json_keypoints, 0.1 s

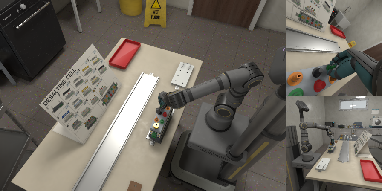R 353 147 112, 1 -1 -100, 64 -77 1, 15, tips 12 25 104, 20 52 105, 5 54 105. Base. Camera 189 754 1033, 24 -54 -80, -92 -40 0
{"arm": {"points": [352.3, 147.7, 232.3, 341.7, 160.2, 112.1, 364.2, 132.9, 112.5], "thumb": [12.2, 25.1, 104.2], "index": [19.9, 52.5, 105.1], "middle": [5.1, 53.6, 105.0]}, "base": [0.0, 0.0, 0.000]}

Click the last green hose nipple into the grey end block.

{"arm": {"points": [353.2, 145.5, 251.0, 341.3, 159.4, 131.1, 364.6, 131.2, 131.0], "thumb": [12.4, 25.0, 104.2], "index": [19.9, 54.5, 105.1], "middle": [5.1, 54.0, 105.0]}, "base": [0.0, 0.1, 0.000]}
